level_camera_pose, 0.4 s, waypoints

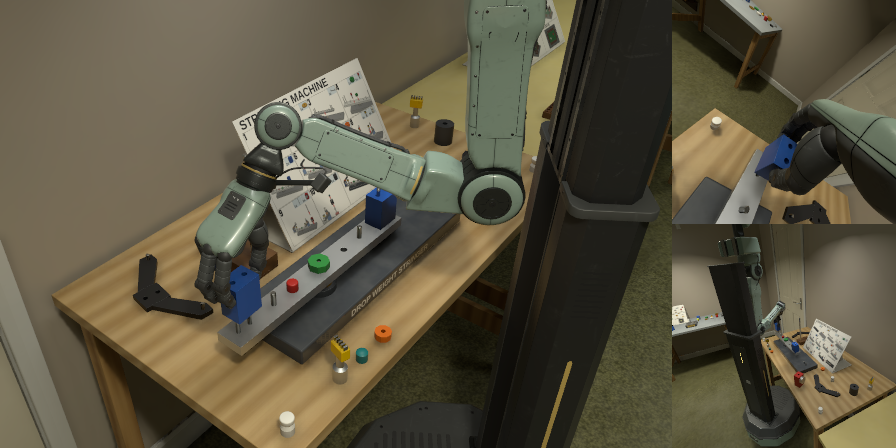R -150 714 803, -1 100 1, -63 0 -78, 48, tips 18 22 148, 31 89 150, 8 89 150, -13 52 67. Base. Camera 895, 0 59 81, 100 -1 0
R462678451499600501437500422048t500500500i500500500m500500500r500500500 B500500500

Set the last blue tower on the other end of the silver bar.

R463681451499600501437500422033t504532492i498484497m499484495
